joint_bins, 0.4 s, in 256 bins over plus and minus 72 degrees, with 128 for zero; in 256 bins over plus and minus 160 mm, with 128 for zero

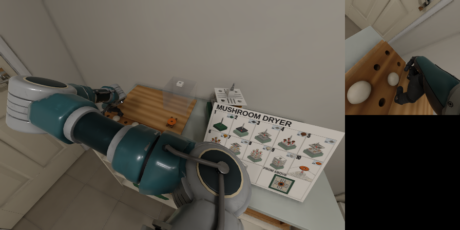R joints 100 -2 126 85 -56 -43 -112, 594 -464 70, -1 -25 -97, 100 -3 0, 30, tips 16 16 107, 16 78 108, 6 44 74, -10 40 66, -21 39 59. Torso joints 739. Base. Head -68 45. Camera 85 -79 613, 26 -65 -71, -93 -37 0

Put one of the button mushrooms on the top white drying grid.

128 128 128 128 128 128 128 79 128 128 128 128 128 128 128 128 128 128 128 128 128 128 128 128 128 128 128 128 128
